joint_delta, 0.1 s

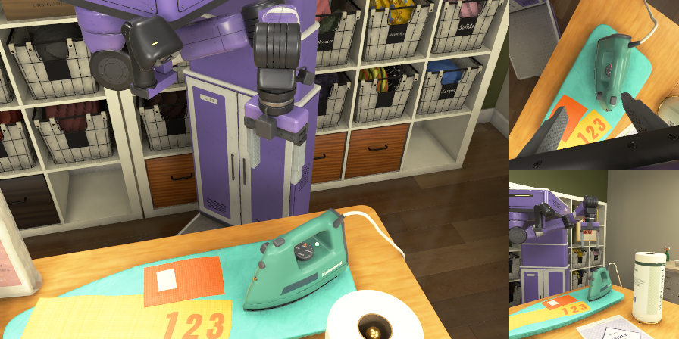R joints -122 105 74 90 -105 -105 28, 419 515 337, -1 1 -100, 1 100 1, 83. Torso joints 469. Camera 1083 887 958, -65 -41 -63, -53 85 0

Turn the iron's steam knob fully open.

R492483507549515516477495
